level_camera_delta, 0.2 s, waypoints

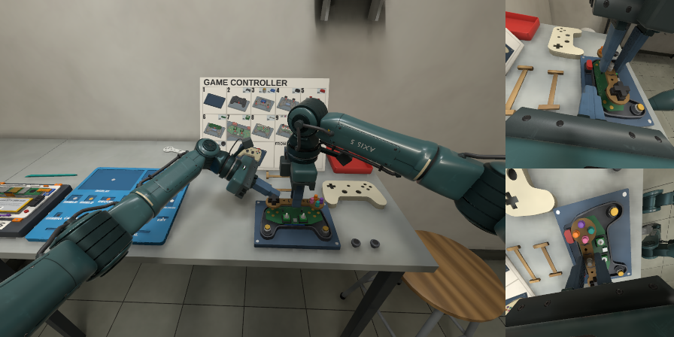R 105 376 403, 0 100 0, -4 0 -100, 19. L 58 401 446, 85 48 -20, -23 1 -97, 0. Base. Head 0 36. Camera 448, 0 58 81, 100 0 0

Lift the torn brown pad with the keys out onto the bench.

R509499500500500500495 L498502500500500502501 B500500500
